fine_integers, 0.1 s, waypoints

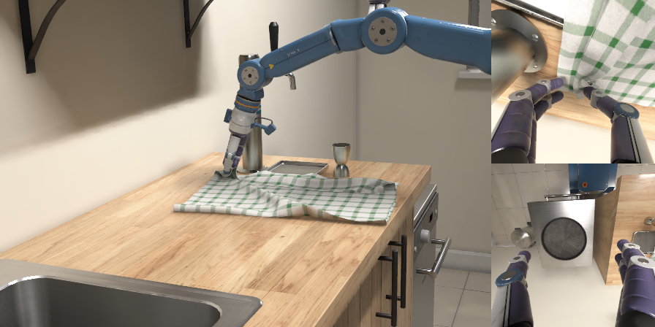R 533 -234 1226, 0 0 -100, 0 100 0, 126, tips 0 -75 146, 12 74 147, -12 74 147. L 789 244 949, 33 1 -94, -26 96 -8, 29, tips 0 24 146, 12 -22 147, -12 -22 147. Camera 76 1709 1340, 40 -88 -23, -91 -41 -4
53315,-23366,122638,41,-31391,1,12610,0,-7488,14559,1151,7362,14674,-1152,7362,14674,78939,24358,94878,-3910,27777,-524,2891,0,2369,14554,1152,-2239,14681,-1151,-2225,14714

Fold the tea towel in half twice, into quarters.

53400,-23450,122545,39,-31404,1,12610,0,-7487,14560,1151,7360,14675,-1152,7360,14675,77695,24852,97878,-3906,27789,-522,2884,0,2402,14521,1152,-2331,14660,-1151,-2213,14720
